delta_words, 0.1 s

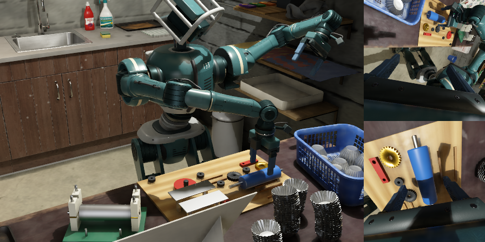R 278 770 1310, 0 100 0, 49 0 -87, 85. L 478 505 1625, -51 79 -35, -72 -61 -32, 110. Base. Camera 851, 0 42 91, 100 0 0

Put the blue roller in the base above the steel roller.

R down 8 near 1 tipaway 0 close 23 L right 0 B500500500
